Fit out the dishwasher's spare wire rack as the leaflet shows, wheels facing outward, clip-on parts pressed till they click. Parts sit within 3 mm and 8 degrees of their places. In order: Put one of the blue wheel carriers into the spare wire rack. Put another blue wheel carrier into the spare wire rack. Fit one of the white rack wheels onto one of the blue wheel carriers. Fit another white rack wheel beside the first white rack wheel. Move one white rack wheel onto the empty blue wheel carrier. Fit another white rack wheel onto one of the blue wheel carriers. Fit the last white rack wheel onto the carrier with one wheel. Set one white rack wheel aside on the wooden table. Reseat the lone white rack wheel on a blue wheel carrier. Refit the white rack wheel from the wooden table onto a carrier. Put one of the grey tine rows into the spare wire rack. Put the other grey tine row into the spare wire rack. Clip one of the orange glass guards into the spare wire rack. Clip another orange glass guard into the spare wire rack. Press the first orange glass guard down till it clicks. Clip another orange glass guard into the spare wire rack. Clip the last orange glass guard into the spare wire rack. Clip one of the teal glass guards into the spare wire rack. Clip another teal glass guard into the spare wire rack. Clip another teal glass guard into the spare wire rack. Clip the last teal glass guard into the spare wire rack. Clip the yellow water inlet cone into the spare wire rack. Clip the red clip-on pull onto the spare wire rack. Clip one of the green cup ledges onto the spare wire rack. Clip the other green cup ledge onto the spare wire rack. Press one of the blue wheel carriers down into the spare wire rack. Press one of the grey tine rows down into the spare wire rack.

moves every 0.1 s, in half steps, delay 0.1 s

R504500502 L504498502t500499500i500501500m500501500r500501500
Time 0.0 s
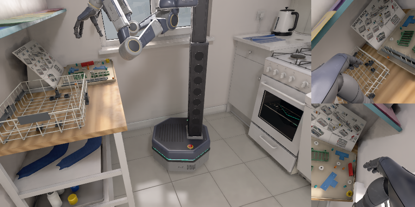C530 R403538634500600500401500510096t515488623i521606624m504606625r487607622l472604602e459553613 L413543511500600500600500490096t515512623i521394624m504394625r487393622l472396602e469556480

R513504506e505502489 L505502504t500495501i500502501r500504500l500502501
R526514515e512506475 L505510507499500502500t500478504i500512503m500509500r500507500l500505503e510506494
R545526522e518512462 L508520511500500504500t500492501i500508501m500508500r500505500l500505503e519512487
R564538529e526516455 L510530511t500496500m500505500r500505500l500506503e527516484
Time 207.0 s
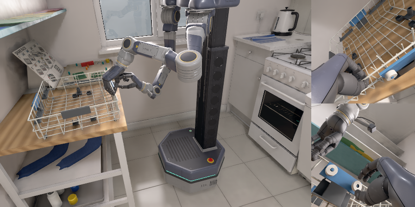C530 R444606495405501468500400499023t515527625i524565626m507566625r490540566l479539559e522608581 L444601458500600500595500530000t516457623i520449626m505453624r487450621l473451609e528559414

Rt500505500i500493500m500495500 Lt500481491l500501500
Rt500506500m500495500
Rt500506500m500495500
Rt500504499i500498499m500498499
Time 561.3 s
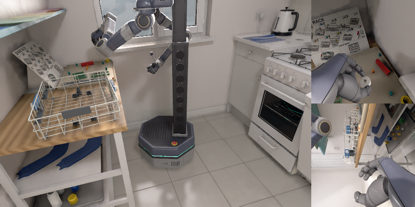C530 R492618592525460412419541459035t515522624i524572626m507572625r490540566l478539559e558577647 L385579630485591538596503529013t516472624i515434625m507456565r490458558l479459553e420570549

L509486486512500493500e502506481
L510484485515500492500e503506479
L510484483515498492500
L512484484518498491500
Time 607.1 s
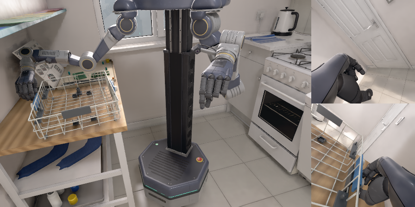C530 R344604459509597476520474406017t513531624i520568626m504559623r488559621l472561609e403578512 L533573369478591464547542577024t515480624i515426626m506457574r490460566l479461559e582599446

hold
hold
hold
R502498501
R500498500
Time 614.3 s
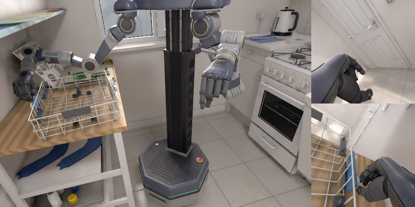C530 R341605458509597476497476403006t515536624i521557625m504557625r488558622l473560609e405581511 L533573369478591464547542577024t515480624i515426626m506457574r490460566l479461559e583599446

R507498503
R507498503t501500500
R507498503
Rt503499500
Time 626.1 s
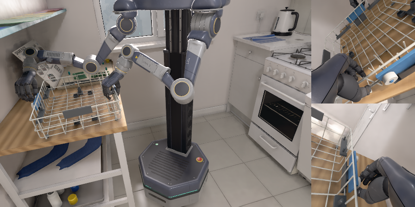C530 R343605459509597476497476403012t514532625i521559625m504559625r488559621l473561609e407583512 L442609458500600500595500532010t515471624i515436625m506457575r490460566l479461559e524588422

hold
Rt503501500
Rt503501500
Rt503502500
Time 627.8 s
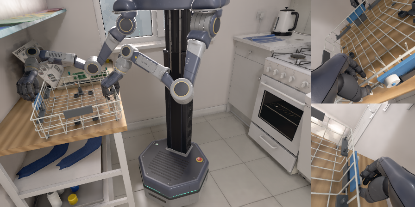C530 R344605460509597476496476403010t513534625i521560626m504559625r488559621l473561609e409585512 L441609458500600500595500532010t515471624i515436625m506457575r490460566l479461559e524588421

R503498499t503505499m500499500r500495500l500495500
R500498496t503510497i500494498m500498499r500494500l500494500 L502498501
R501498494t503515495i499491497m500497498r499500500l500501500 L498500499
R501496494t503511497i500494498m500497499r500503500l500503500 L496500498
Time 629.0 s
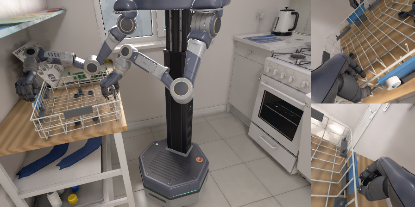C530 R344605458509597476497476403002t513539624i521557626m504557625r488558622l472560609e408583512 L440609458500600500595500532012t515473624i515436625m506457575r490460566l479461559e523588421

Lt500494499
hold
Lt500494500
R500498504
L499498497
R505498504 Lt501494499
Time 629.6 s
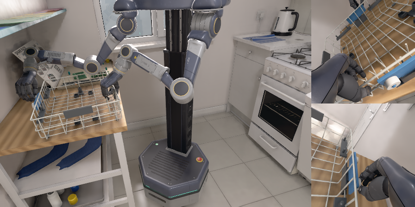C530 R344605458509597476497476403002t513539624i521557626m504557625r488558622l472560609e408583512 L440609458500600500595500532011t515472625i515436625m506457575r490460566l479461559e523588422

R509500504 L497498496t501494499
R513500506i500500499 L495500496t501493499
R513498506 L494498495
R513500506 L494498495
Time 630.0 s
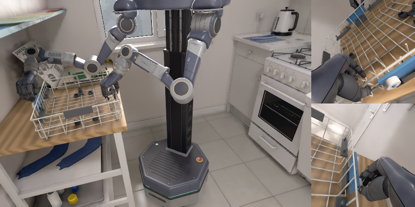C530 R344605459509597476497476403002t511540623i521558626m504557625r488558622l472560609e408584512 L440609458500600500595500532011t515472625i515436625m506457575r490460566l479461559e523588421

R513500506
L495498493t501491499
hold
R512500503 Lt500490498
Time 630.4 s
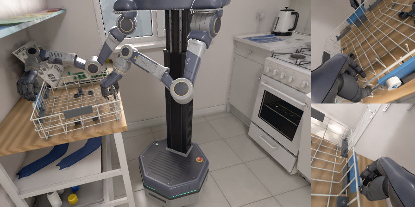C530 R345605459508597476496476403002t510542623i521560626m504557625r488558622l472560609e409585512 L440609457499600500595501531012t515473625i515436625m506457575r490460566l479461559e524588421

Lt500489498
hold
Lt500488498
R513500504 L494498495
R515502505 L492498494t500487498
R517502506e506506510 L490498493
R521500508
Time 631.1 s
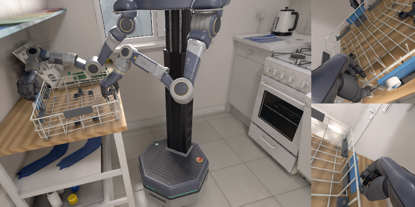C530 R345605459508597475496476403001t509542623i520560626m504557625r488558622l472560609e409585512 L440609458499600500595501531012t515473625i515436625m506457575r490460566l479461559e524588422

R521502508 L488496492t501486498
R520502505 Lt502485498
hold
Lt503484497
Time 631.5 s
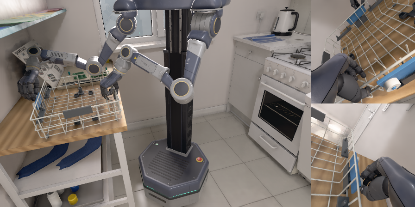C530 R345605460507597475495476403002t508542622i520561626m504557625r488558622l472560609e410586513 L439609457498600500595502531013t514474625i515436625m506457575r490460566l479461559e524588422

Lt503483497
hold
Lt503482497
R517502502 L493496492
R513502500 L496496494t504481496
R508502497 L497496496
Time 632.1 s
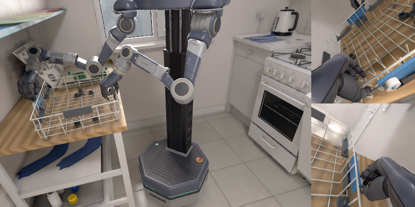C530 R345605460508597475495476403002t508542622i520561626m504557625r488558622l472560609e410585513 L439609457498600500595502531011t514472625i515436625m506457575r490460566l479461559e524588422

R500500496 L501496498
R495500496 L501494498
R495500497 L501496498t502488498
R495500497 L501496498t501492498
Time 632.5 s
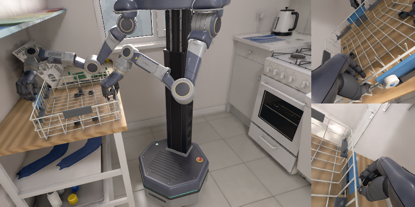C530 R344605459509597476496476403003t512539624i521558625m504557625r488558622l472560609e408584513 L441609458499600500595501532002t516463623i515436625m506457575r490460566l479461559e525589422

R495500497 L500494500t501495499
Rt502498500 L500494500t501497499
Lt500499500
Rt500499500 Lt500501500
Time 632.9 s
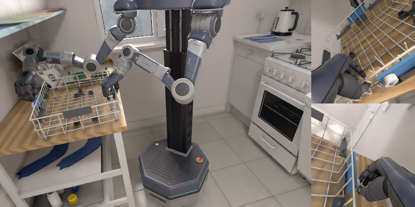C530 R343605458509597476497476403005t515537624i521557625m504557625r488558622l472560609e407582512 L441609457499600500595501532001t516462623i515436625m506457575r490460566l479461559e525589422

Lt500502500
Lt500502500
Lt500502500
Lt499502501
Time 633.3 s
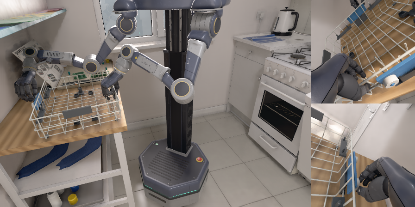C530 R343605459509597476497476403006t515536624i521557625m504557625r488558622l472560609e407582512 L441609457500600500595500532005t516466624i515436625m506457575r490460566l479461559e524588422

R502498501t500493500i500507500m500508500r500507500l500507500 Lt499502501
R500498500t500486500i500514500m500514500r500510500l500510500
R498496499499496502500m500513500r500510500l500510500 Lt500501500
R499496502498484504500r500508500l500509500
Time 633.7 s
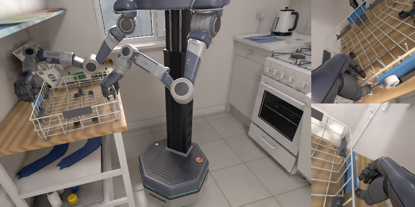C530 R342605458509597476497476403025t515527624i521567625m504567625r488566622l472568609e407582512 L441609457500600500595500532009t515470625i515436625m506457575r490460566l479461559e524588422

R501494503497474507500r500505500
R503494504497470510500l500503500
R506494505498474508500
R513496506 Lt499500500
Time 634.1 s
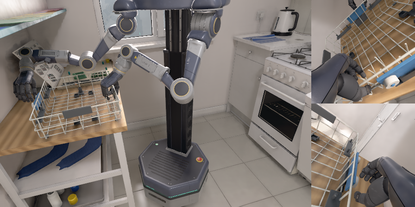C530 R342605459508597476516475405034t515522624i521571625m504572625r488572622l472574609e403577512 L441609457500600500595500532009t515470625i515436625m506457575r490460566l479461559e524588422

R519498507
R519498507500500500500
R515498505
hold
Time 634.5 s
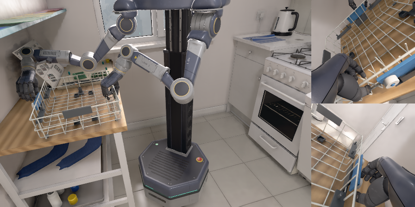C530 R345604460508597476520475405034t515522624i521571625m504572625r488572622l472574609e404579512 L441609457500600500595500532010t515471625i515436625m506457575r490460566l479461559e524588422

hold
Lt501500500
R504498502
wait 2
Rt500505500i500495500m500495500r500495500l500495500
Ri500491500
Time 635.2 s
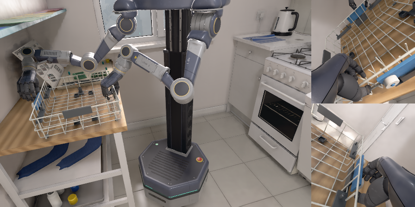C530 R346605460509597476520474405034t515522624i521571625m504572625r488572622l472574609e404579513 L441609457500600500595500532010t515471625i515436625m506457575r490460566l479461559e524588422

R502496501t500505500i500496500m500495500r500495500l500495500
Rt500504500i500496500m500495500r500495500l500495500
Rt500501500i500499500m500499500r500494500l500493500
Rt501507498i500495499m500499499
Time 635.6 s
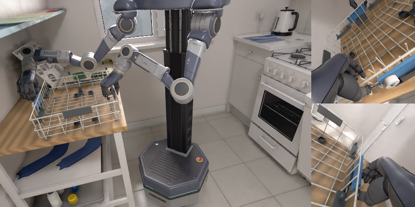C530 R345604460509597476520475405023t515527625i521566626m504565625r488565622l472567609e404579513 L441609457500600500595500532010t515471625i515436625m506457575r490460566l479461559e524588422

Rt501513496i500492498m500498499
Rt501516495i499490497m500497498
Ri499488497m500496499r500499500
Rr500498500l500499500
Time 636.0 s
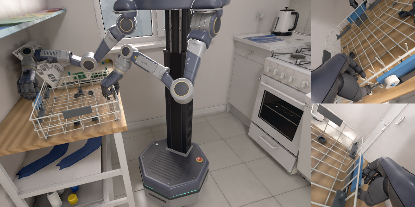C530 R345604460509597476520475405019t514531623i521567626m504562624r488561622l472563609e404579513 L441609457500600500595500532010t515471625i515436625m506457575r490460566l479461559e524588422

Rt503513497
Ri499486496r500498500l500498500
hold
Rt504514496i500485496m500499500r500498500
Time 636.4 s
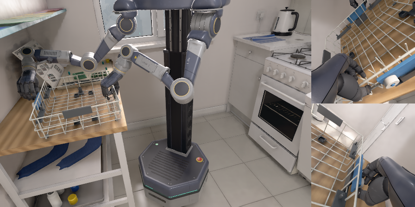C530 R345604460509597476520475405018t514531624i521567626m504560624r488559622l472561609e404579513 L441609457500600500595500532010t515471625i515436625m506457575r490460566l479461559e524588422

hold
hold
hold
R503498499
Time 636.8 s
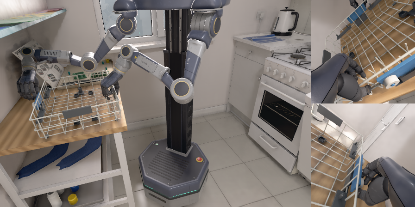C530 R345604460509597476520474405017t514531624i522566626m504559624r488558622l472560609e404579513 L441609457500600500595500532010t515471625i515436625m506457575r490460566l479461559e524588422

R501498498
R499498497
R498498499
R498498499
R498496499
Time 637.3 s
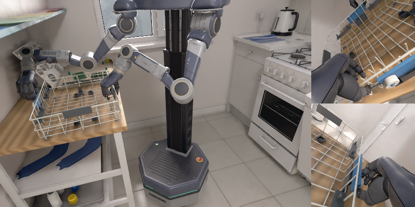C530 R345604460509597476520474405017t514530624i522566626m504559624r488558622l472560609e403578512 L441609457500600500595500532010t515471625i515436625m506457575r490460566l479461559e524588422

hold
hold
hold
R502498501t505514496i498485496
R500498500
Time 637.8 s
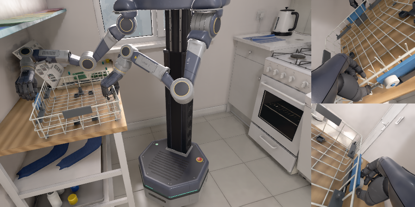C530 R344604460509597476520475405017t514530624i522566626m504559624r488558622l472560609e403578512 L441609457500600500595500532010t515471625i515436625m506457575r490460566l479461559e524588422

R498498499
hold
R500496500t502514496i499486496
hold
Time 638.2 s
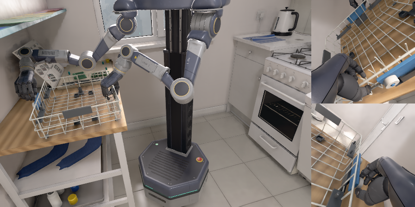C530 R343604459509597476520474405018t517530624i521566626m504559624r488558622l472560609e402577512 L441609457500600500595500532010t515471625i515436625m506457575r490460566l479461559e524588422

Rt502513497
Rt502512497
Ri499487496
R504498502t502511497i499488496m500501500
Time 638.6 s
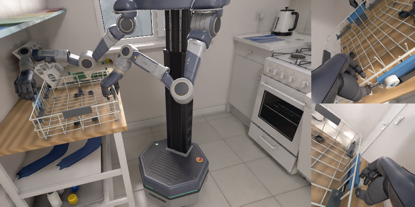C530 R343604459509597476520474405018t516530624i521566626m504559624r488558622l472560609e402577512 L441609457500600500595500532010t515471625i515436625m506457575r490460566l479461559e524588422

Rt502510498i500489497
hold
R500498500t501512497i500488497
R496498498
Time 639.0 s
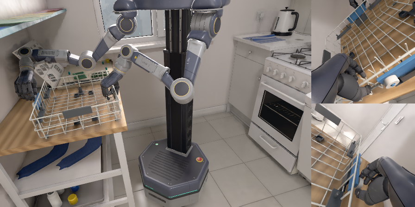C530 R343604459509597476520474405019t516529625i521566626m504560624r488558622l472560609e402577512 L441609457500600500595500532010t515471625i515436625m506457575r490460566l479461559e524588422

R495498496t501511497i499489497
R493498497t502510497
R491498496t503509498i499490497
R491496496m500501501
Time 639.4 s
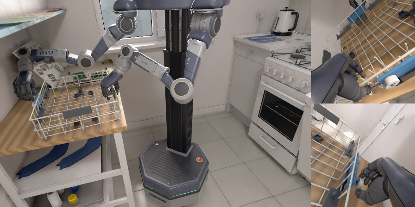C530 R341604459509597476520474405019t515529624i521566626m504560624r488558622l472560609e401575511 L441609457500600500595500532010t515471625i515436625m506457575r490460566l479461559e524588422

R491496496t502510498i499489497m500500501
R493496497t502512497
R496496498
Rt501510497i500490497
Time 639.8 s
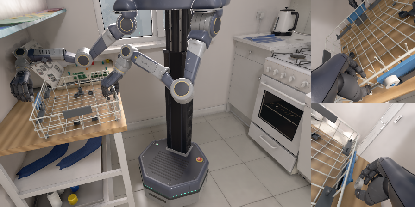C530 R339604458509597476520474405019t516529625i521565626m504561625r488558622l472560609e399571511 L441609457500600500595500532010t515471625i515436625m506457575r490460566l479461559e524588422

Rt501508498i500491498m500501500
Rt501507498i500492498
Rt501508498i499491498
Rt501509498i499491497
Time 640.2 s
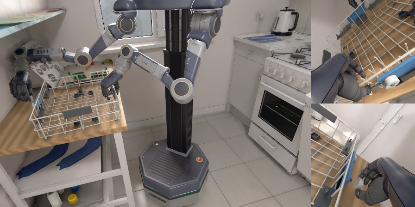C530 R339604458509597476520474405020t515528624i521566626m504561625r488558622l472560609e399571510 L441609457500600500595500532010t515471625i515436625m506457575r490460566l479461559e524588422

Rt502511497i499490497m500499499
R506498501t502512497
R508498502t502514497i500489497
R511498505t502516496i499488496m500499500
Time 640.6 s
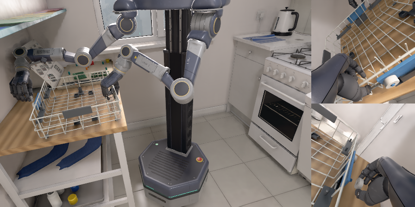C530 R339604458509597476520474405019t515529624i521565626m504561624r488558622l472560609e399571510 L441609457500600500595500532010t515471625i515436625m506457575r490460566l479461559e524588422

R513498506i499487496
R513498504t503515496m500498500l501499500
R512496503t503513497i500487497m500499500
R508496502t503511497i500488497
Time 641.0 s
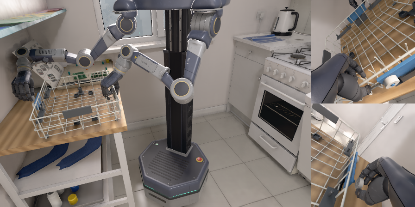C530 R341604458509597476520475405018t515530624i521566626m504559624r488558622l472560609e400574511 L441609457500600500595500532010t515471625i515436625m506457575r490460566l479461559e524588422

Rt502509498i500489497m500501500l500499500
Rt502506499i499491498m500502501
R504498502t501505499i499492498
Rt501504499i499493498m500502501
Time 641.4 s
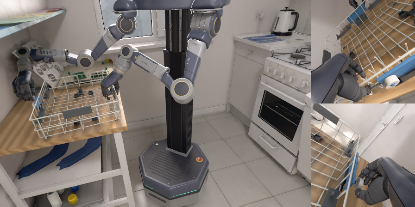C530 R341604459509597476520475405018t515529625i522566626m504560624r488558622l473559609e401575511 L441609457500600500595500532010t515471625i515436625m506457575r490460566l479461559e524588422

Ri500494499
Rt501504499i500495499
hold
R504500500
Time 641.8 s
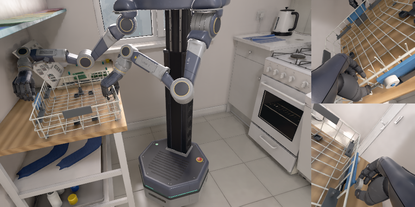C530 R341604459509597476520474405021t515527625i521565626m504561625r488558622l473559609e401575511 L441609457500600500595500532010t515471625i515436625m506457575r490460566l479461559e524588422

R506500501
Rt501505499
R507498503t501506499
hold
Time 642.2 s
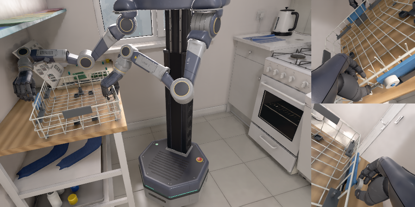C530 R342604459509597476520475405021t515527625i521565626m504561625r488558622l473559609e401575511 L441609457500600500595500532010t515471625i515436625m506457575r490460566l479461559e524588422

R505498503
hold
hold
R504496500t501505499
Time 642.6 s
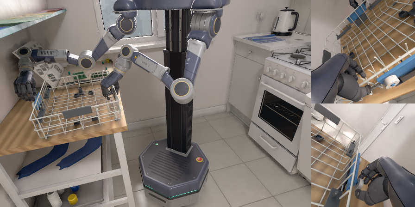C530 R342604459509597476520475405020t515528625i521565626m504561625r488558622l473559609e402576512 L441609457500600500595500532010t515471625i515436625m506457575r490460566l479461559e524588422

hold
hold
hold
R505498503
R507498503t501504499
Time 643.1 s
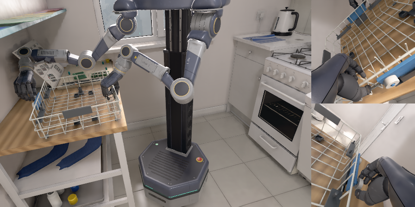C530 R343604459509597476520475405020t515528625i521565626m504561625r488558622l473559609e402576512 L441609457500600500595500532010t515471625i515436625m506457575r490460566l479461559e524588422

hold
R508498502
R508498502t501507499i499494499
R507498503t501508498i499493498
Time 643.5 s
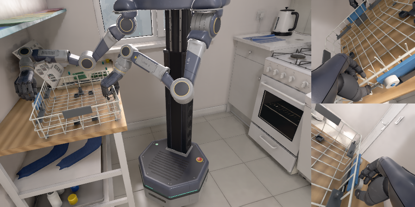C530 R343604459509597476520475405021t515527625i521565626m504561625r488558622l473559609e403577512 L441609457500600500595500532010t515471625i515436625m506457575r490460566l479461559e524588422

R507498503t501509498
Rt501507498
R505498503
R504498502t501507498
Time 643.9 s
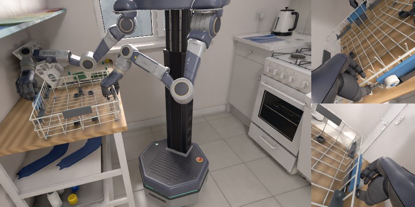C530 R344604460509597476520474405020t515528625i521565626m504561625r488558622l473559609e403578512 L441609457500600500595500532010t515471625i515436625m506457575r490460566l479461559e524588422

Rt501510498i500491498m500499500
Rt502513497i500490497m500498499
Rt502514497
Rt502512497
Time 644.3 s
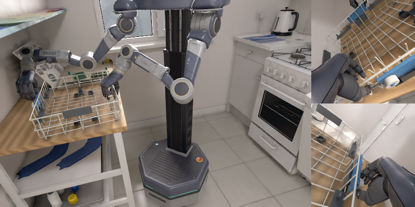C530 R344604460509597476520474405019t515529624i521565626m504561625r488558622l473559609e403578512 L441609457500600500595500532010t515471625i515436625m506457575r490460566l479461559e524588422

Rt502509498i499490497
Rt502508498i499491497m500501500
R506498501t502507499i499491498
R508498502
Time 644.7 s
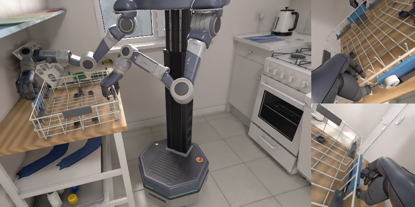C530 R344604460509597476520475405018t515529624i521566626m504560624r488558622l473559609e403578512 L441609457500600500595500532010t515471625i515436625m506457575r490460566l479461559e524588422

Rt502510497i499490497
Rt502510497i500491497
Rt502508498i500492498
Rt502509498i500491498
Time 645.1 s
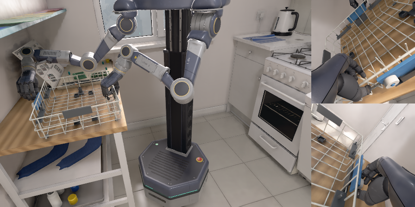C530 R345604460509597476520475405019t515529624i521565626m504561624r488558622l473559609e404579512 L441609457500600500595500532010t515471625i515436625m506457575r490460566l479461559e524588422

Rt502514497i499489497m500499500
Rt502515496i499488497m500498500
Rt502514497r500499500
Rt503510497i499489497m501500500
